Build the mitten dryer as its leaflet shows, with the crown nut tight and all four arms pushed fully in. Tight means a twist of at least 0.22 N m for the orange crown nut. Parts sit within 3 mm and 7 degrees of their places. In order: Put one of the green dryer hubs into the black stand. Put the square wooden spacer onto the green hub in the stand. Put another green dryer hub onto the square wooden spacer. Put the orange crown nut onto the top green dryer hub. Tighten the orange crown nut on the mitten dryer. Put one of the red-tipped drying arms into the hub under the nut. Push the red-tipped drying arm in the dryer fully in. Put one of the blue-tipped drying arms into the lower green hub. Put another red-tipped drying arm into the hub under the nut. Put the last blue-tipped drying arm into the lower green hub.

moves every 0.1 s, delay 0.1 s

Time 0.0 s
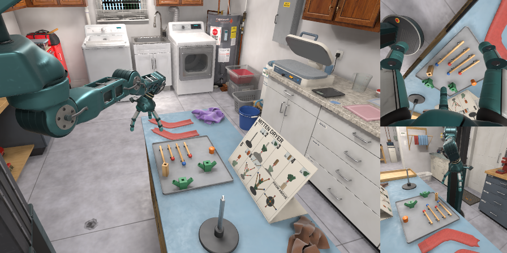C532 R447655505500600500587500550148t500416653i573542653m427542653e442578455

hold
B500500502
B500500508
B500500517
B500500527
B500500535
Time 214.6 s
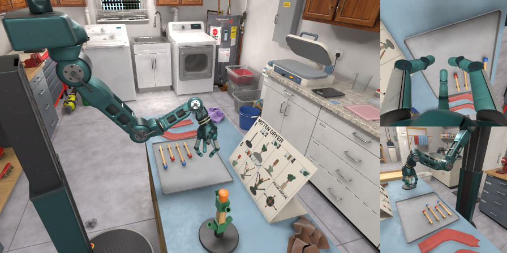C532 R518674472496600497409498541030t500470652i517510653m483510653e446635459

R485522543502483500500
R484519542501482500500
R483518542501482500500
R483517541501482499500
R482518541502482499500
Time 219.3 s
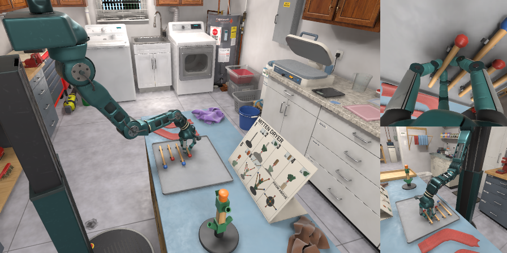C532 R498704518500600500403500475019t500489653i518511652m482511653e433638470

R500496500
R500495500
R500494500
R500495500
R500497499
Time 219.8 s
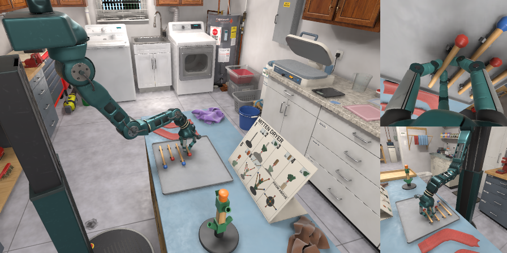C532 R498702518500600500403500475019t500489653i518511652m482511653e432638470

hold
hold
R501493500
R501487499501501501500
R504487495504504503500
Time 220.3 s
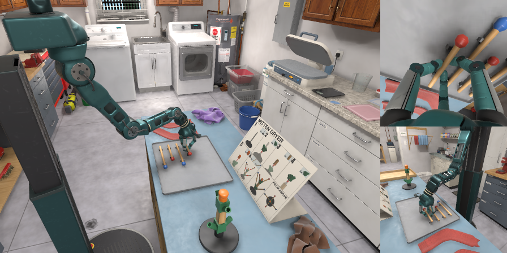C532 R499699518499600500403500475019t500489653i518511652m482511653e432638470

R507490491507508506500
R510490488509511508500
R511489487510513509500
R511489485510513509500
R511489485510513509500
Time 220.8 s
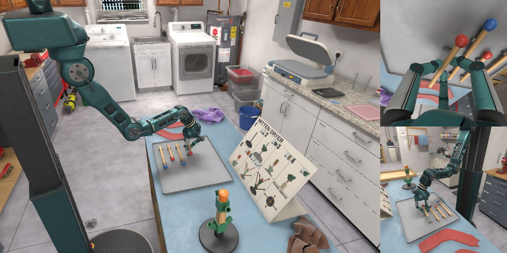C532 R504693511486597520401487496019t500489653i518511652m482511653e437638466

R510489484510513510500
R509489484510513510500
R508489484510512509500
R508489484510512509500
R508488483510513510500
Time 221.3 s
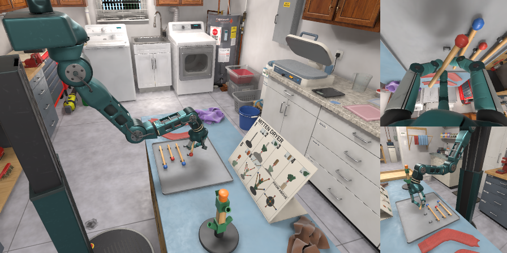C532 R508687504478589540405470513019t500489653i518511652m482511653e443637459

R506489484510512509500
R504493490506507506500
hold
R500499500500500500500
R499500501
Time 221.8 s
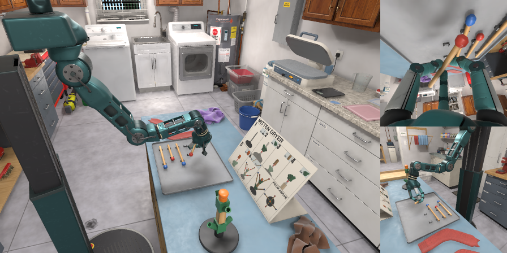C532 R509684500475582551410461520019t500489653i518511652m482511653e445636456

hold
hold
hold
R500501499
hold
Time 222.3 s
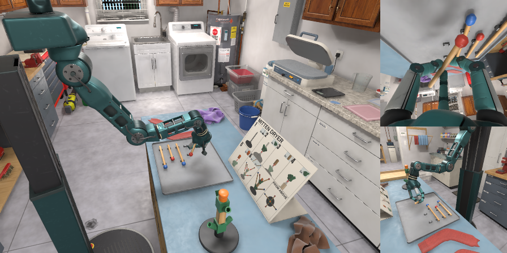C532 R509684500475583551410461520019t500489653i518511652m482511653e445636456

hold
hold
R503494493504506504500
R505488485509511508500
R506486482511513509500
R505487482511512510500
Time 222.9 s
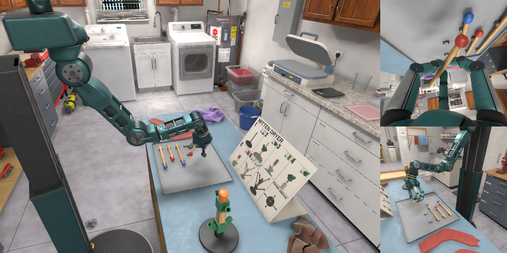C532 R511681497475576560416452526019t500489653i518511652m482511653e446636452

R505487483510512510500
R504486484510512510500
R505485483510512510500
R506484482510512510500
R506485481511513510500
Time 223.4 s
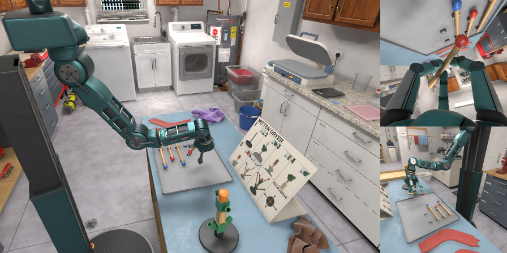C532 R514672487480557580436431533019t500489653i518511652m482511653e449635445

R505486482511513509500
R505485482511512509500
R505484482511512510500
R506484482511512510500
R507484482510512509500
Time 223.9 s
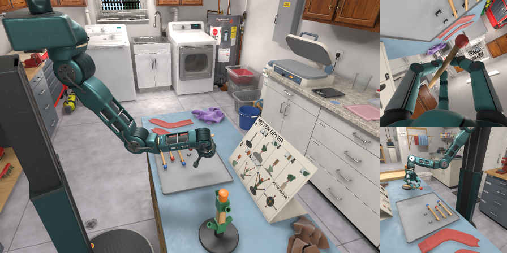C532 R517664478491538592455416530019t500489653i518511652m482511653e449634437

R508484481511512509500
R508484480511512509500
R507484480511512509500
R506483479511512509500
R506483478511511509500
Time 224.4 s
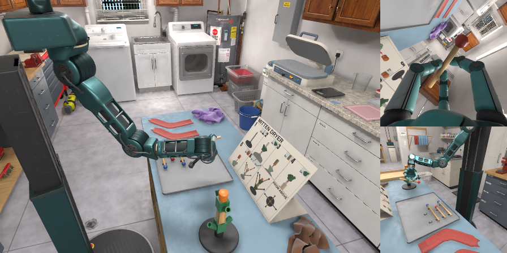C532 R522654467510517598478404519019t500490653i518511652m482511653e449634431

R508483477512512509500
R508484478512512510500
R508485479512511509500
R507486479512511509500
R507486478512512509500
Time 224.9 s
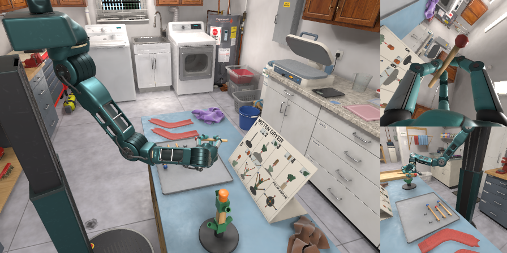C532 R527644455530499595498400499019t500490653i518511652m482511653e448633425

R507486476512512509500
R508486476512511509500
R508486476512511509500
R509486476512511509500
R508488476512511509500
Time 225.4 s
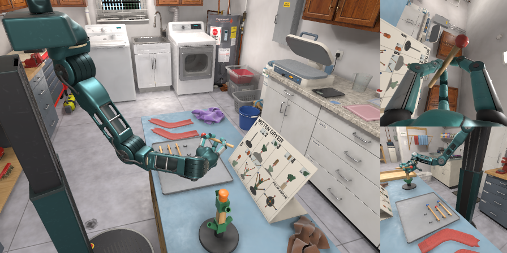C532 R532637442551485585512404476019t500490653i518511652m482511653e446632420

R508488476512511509500
R507489475513511509500
R506489475513511508500
R506490474513511508500
R507490473513510509500
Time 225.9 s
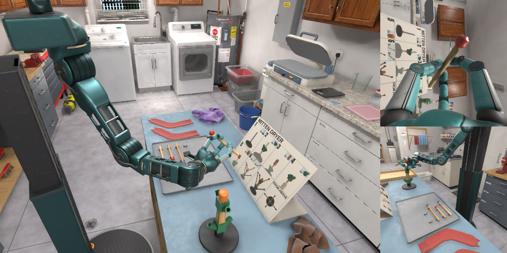C532 R535631429568478570520413454019t500490653i518511652m482511653e444632416

R507491473513510509500
R506491474513510509500
R506492475514510509500
R507493475514510508500
R506494476514510508500
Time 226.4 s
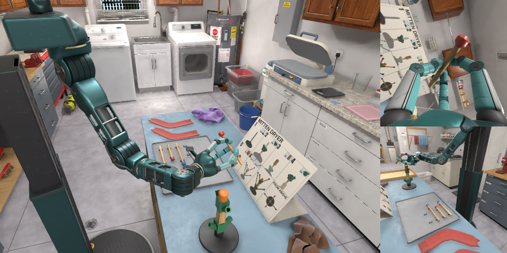C532 R540626413585476547522434428019t500490653i518511652m482511653e443632413

R505494476514509509500
R504495475514509509500
R504495475514509509500
R504496476514508508500
R503497476514508508500
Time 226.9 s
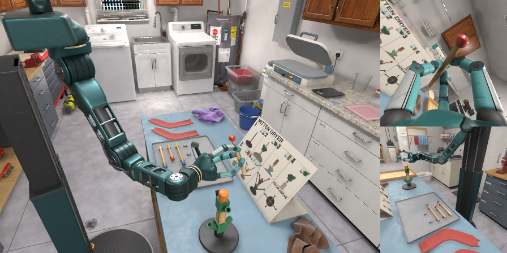C532 R543623400594481529518456412019t500490653i518511652m482511653e442631410

R502498477515509509500
R502499479515509509500
R501501479515508508500
R501502479515508508500
R501503479515508508500
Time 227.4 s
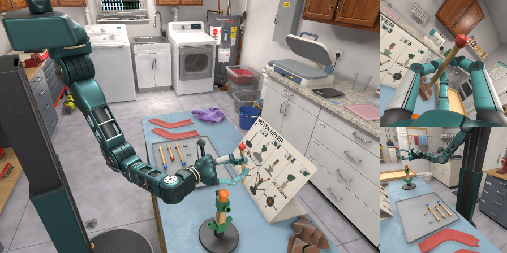C532 R544624386599493508507487401019t500490653i518511652m482511653e440631409

R500503479515508508500
R499504479515507508500
R499505479515507508500
R499506481515508509500
R499506481515508509500
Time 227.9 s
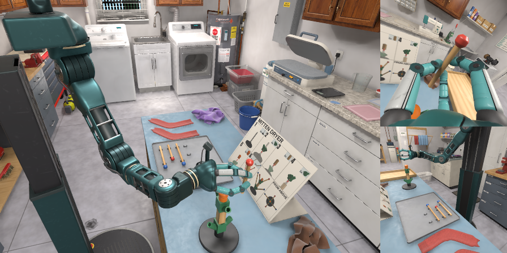C532 R544627375599509495493516402019t500490653i518511652m482511653e439631407

R497507481515508508500
R496508481515508508500
R495509483515508508500
R495510483515508508500
R494512483515508508500
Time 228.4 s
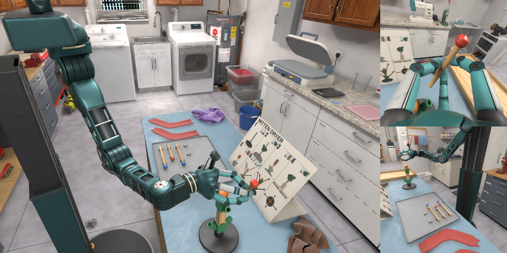C532 R542632365595527486475540412019t500490653i518511652m482511653e438631405

R494513484514508508500
R493512486513508507500
R494511488511507506500
R495509490508506505500
R496507493506504503500
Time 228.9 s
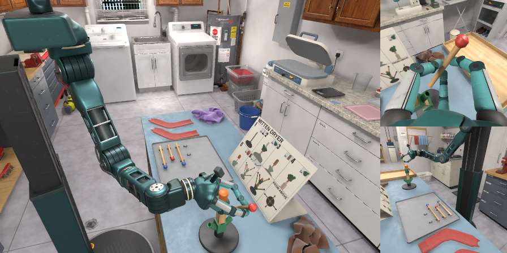C532 R539638358589541482460554426019t500490653i518511652m482511653e437631404

R496507499503502502500
R496508505501501501500
R497507508
R498507508
R499505506
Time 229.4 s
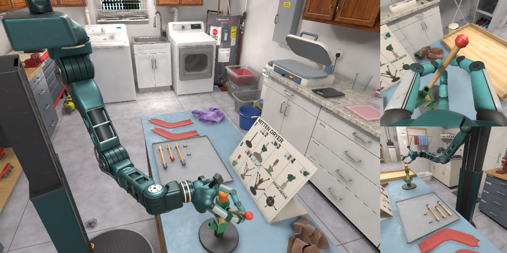C532 R537642358588544481456556430019t500490653i518511652m482511653e435633407

R499503504
R500502502
hold
hold
hold
